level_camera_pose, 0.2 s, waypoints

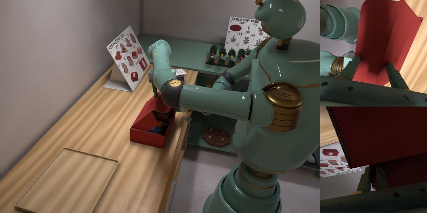R 57 684 1065, -95 8 31, -31 -2 -95, 13. L 50 604 977, 15 99 -4, -95 15 28, 65. Base. Camera 1597, 3 56 83, 100 -5 0
R514671516405508531469498405013 L512651494515599496405515528065 B500500500

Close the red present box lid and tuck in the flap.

R517671515405508531469498405013 L512652494514599496405515528065
